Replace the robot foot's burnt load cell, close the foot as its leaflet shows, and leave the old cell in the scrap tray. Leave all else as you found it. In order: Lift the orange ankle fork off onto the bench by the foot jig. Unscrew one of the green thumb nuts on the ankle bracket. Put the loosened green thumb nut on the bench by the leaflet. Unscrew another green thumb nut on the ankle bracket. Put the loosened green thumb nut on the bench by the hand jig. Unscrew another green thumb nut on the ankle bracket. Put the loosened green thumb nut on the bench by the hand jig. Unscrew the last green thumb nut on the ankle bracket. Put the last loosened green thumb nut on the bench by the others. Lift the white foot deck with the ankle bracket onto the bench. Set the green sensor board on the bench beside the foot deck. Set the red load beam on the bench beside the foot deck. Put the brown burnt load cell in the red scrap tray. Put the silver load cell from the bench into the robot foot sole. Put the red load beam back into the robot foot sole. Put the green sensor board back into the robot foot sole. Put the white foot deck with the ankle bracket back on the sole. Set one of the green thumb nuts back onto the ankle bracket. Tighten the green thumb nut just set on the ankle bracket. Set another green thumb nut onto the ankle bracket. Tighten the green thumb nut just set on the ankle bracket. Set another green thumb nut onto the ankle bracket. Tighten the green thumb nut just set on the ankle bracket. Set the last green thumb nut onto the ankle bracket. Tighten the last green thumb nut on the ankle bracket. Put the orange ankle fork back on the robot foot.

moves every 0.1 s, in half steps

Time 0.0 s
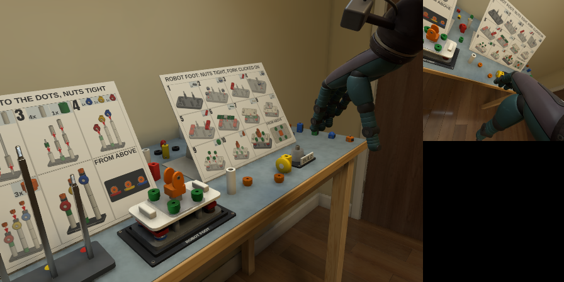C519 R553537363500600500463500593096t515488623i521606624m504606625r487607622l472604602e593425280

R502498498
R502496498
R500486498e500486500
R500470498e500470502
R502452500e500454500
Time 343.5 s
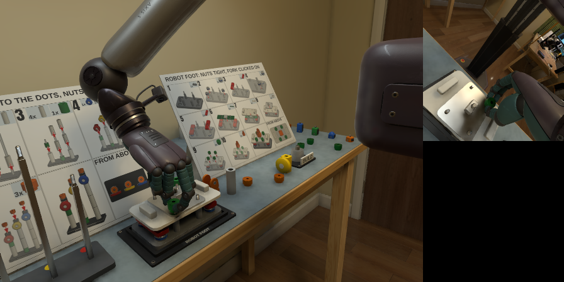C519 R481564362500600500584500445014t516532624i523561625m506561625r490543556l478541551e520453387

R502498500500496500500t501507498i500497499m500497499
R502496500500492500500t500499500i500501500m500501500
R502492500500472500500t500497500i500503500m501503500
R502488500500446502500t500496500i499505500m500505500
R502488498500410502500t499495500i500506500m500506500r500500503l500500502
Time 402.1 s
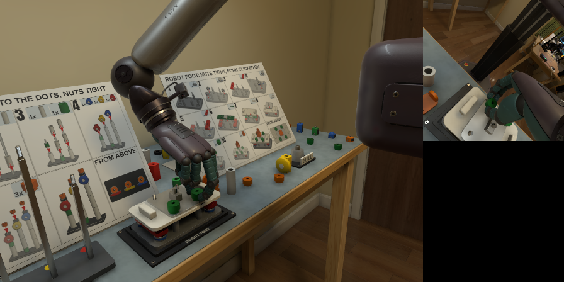C519 R492564371500600500584500446015t515531625i523560625m506562626r490542557l478541552e529452393

Rl501499502
Rt499504499i500499500
R500498498500496502500t499502500m500498500
R500496498500490502500t500500501i500501500m500501500r500500499l499500499
R500492498502472502500t500498500i500503500m500503500
R502488498502446500500t500496500i500505500m500505500
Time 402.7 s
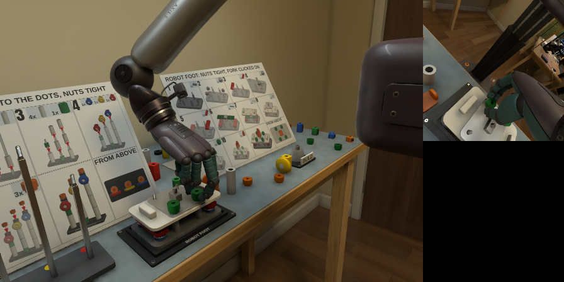C519 R491564371500600500586500449018t516530625i523562626m506564626r490542558l478540553e528452392

R502488498502412500500t499493499i500507499m500507499r500500502l501500502
R502492500500382500500i500505500m500504500r500500503l501500503
R502496500500360498500t500498499m500502499r500500504
R502498500502350498500r500500503
R502496500502346498500t500501500l500500502
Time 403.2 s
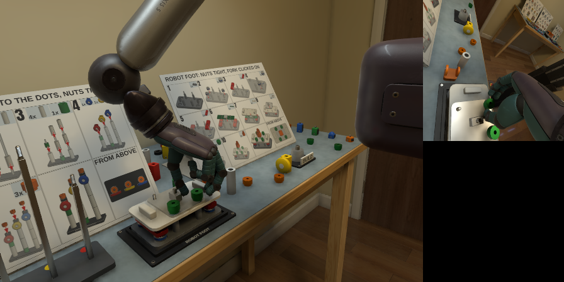C519 R491563371500600500597500525029t515524624i523568625m506569625r490542562l478540555e520447385

R502496500502344500500r500500502
R502496500502344500500
R502498498500344500500r500500502l500500502
R502498498500344498500e518452486
R502498496500344498500r500499501
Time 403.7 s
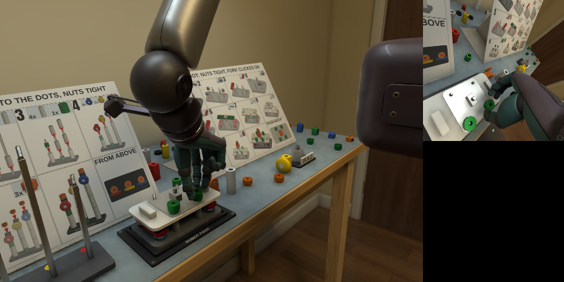C519 R491563372500600500523500597029t515525624i523568625m506569625r490542565l478540558e519437378

R504498496500344500500r500499501
R504498494500346500500l501499501e564466529
R508498494500350500500r500499501
R508498494500352500500
R508498496500350502500
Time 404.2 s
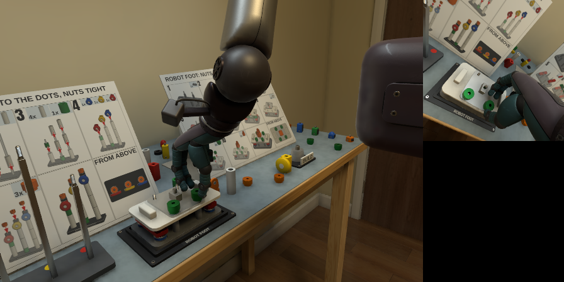C519 R490563371500600500427500568029t515525624i523568625m506569625r490540566l479539559e531430383

R508498496498346500500e649512582
R510500494498346500500
R512500502500354500500
R514502506502360500500
R512500516504364502500e673670582
